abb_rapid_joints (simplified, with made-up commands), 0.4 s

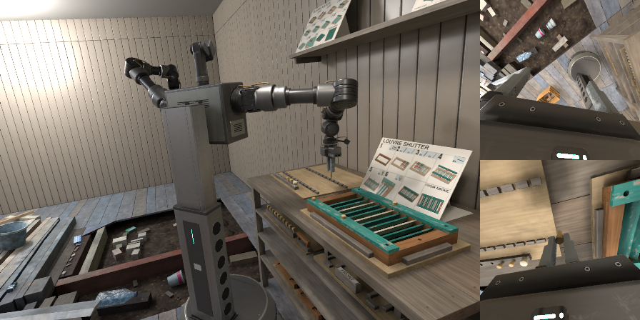R joints 89 83 -112 116 -69 -10 -19, 332 -522 143, 0 1 -100, -64 -77 0, 16. L joints 2 129 7 122 -73 37 130, 335 493 468, 0 0 -100, 0 -100 0, 110. Torso joints 884. Base. Camera -1005 -881 560, 80 54 -24, 54 -84 -11
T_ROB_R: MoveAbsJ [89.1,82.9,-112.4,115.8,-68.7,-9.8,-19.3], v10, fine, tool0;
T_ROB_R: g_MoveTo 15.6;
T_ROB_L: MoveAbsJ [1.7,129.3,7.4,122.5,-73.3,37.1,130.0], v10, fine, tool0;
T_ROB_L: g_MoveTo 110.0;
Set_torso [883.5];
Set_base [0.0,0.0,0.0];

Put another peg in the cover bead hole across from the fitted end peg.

T_ROB_R: MoveAbsJ [87.5,95.0,-110.3,106.2,-67.9,-5.9,-40.2], v300, fine, tool0;
T_ROB_R: g_MoveTo 0.0;
T_ROB_L: MoveAbsJ [1.7,129.3,7.5,122.5,-73.3,37.1,130.1], v10, fine, tool0;
